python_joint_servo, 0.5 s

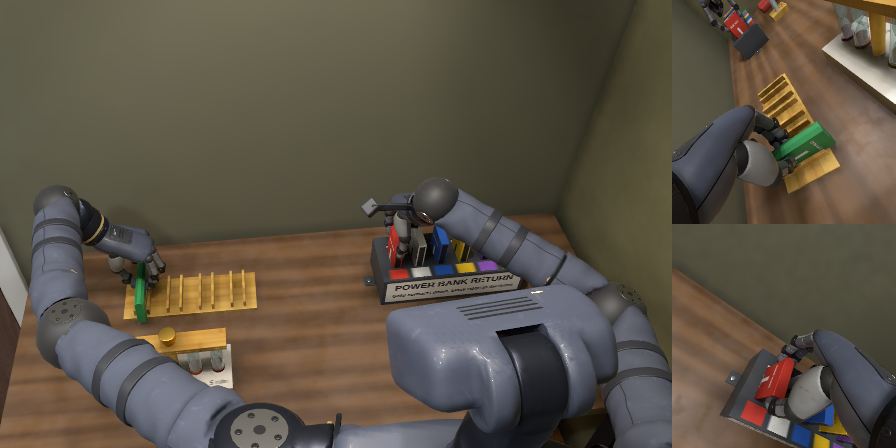R joints 76 5 -72 74 46 -77 52, 630 78 119, -3 2 -100, 97 25 -2, 49, tips 16 14 125, 24 79 126, 6 77 125, -10 43 56, -22 42 51. L joints 74 63 -79 38 124 -91 -103, 513 552 51, 0 0 -100, -24 97 0, 10, tips 16 -36 123, 22 -61 125, 6 -61 124, -9 -41 63, -21 -39 57. Torso joints 682. Camera -240 132 1039, 70 5 -72, 11 -99 4
right.servo_j([1.333, 0.091, -1.263, 1.295, 0.799, -1.350, 0.899])
right.gripper.move(0.049)
right.move_thumb(0.016, 0.014, 0.125)
right.move_index(0.024, 0.079, 0.126)
right.move_middle(0.006, 0.077, 0.125)
right.move_ring(-0.010, 0.043, 0.056)
right.move_little(-0.022, 0.042, 0.051)
left.servo_j([1.287, 1.093, -1.374, 0.665, 2.167, -1.580, -1.805])
left.gripper.move(0.010)
left.move_thumb(0.016, -0.036, 0.123)
left.move_index(0.022, -0.061, 0.125)
left.move_middle(0.006, -0.061, 0.124)
left.move_ring(-0.009, -0.041, 0.063)
left.move_little(-0.021, -0.039, 0.057)
torso.move(0.682)

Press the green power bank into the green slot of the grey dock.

right.servo_j([1.317, 0.089, -1.270, 1.286, 0.786, -1.334, 0.900])
right.gripper.move(0.034)
right.move_thumb(0.017, 0.033, 0.121)
right.move_index(0.023, 0.071, 0.125)
right.move_middle(0.007, 0.068, 0.123)
left.servo_j([1.288, 1.086, -1.375, 0.654, 2.166, -1.582, -1.808])
left.gripper.move(0.000)
left.move_thumb(0.020, -0.070, 0.105)
left.move_index(0.021, -0.042, 0.117)
left.move_middle(0.005, -0.042, 0.114)
left.move_ring(-0.010, -0.041, 0.058)
left.move_little(-0.021, -0.040, 0.053)
